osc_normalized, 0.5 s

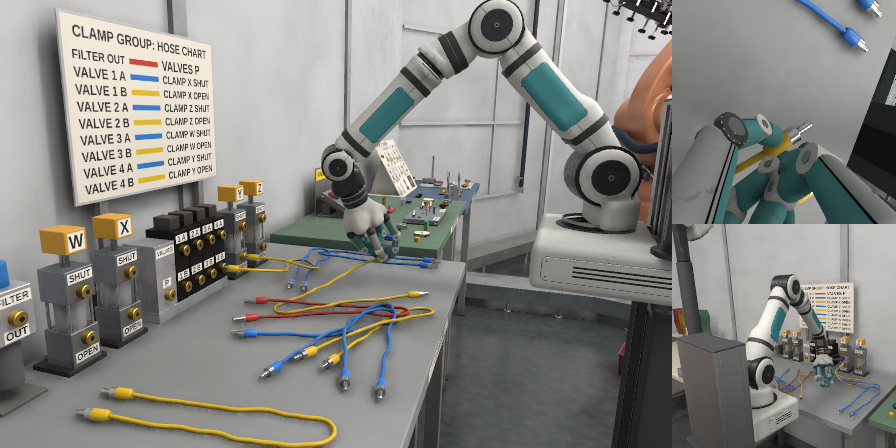R 499 40 64, -31 -35 -88, -88 46 13, 16, tips 0 -15 144, -20 7 93, 12 16 146, -8 10 146, 12 4 124. Base. Camera 123 1132 393, 40 -89 -22, -91 -42 1

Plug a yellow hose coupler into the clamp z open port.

[0.097, -0.053, 0.141, 0.083, -0.082, -0.529, 0.99, 0.000, 0.000, 0.000, 0.000, 0.000, 0.000, 0.000, 0.000, 0.000, 0.000, 0.000, 0.000, 0.000, 0.000, 0.000, 0.000, 0.000, 0.000]
